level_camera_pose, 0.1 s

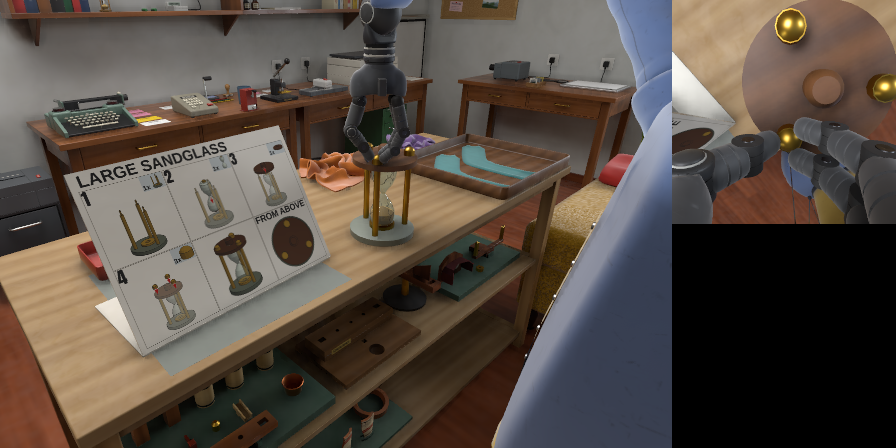R 82 276 908, 0 100 0, 100 0 10, 9, tips 0 -15 175, 15 18 178, -15 15 177. Base. Camera 493, 0 44 90, 100 1 0
R521569477500600500600500510009t500500500i500500500m500500500 B500500500

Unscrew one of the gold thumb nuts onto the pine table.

R521570477500600500597500526000t500503499i500498500m500499500
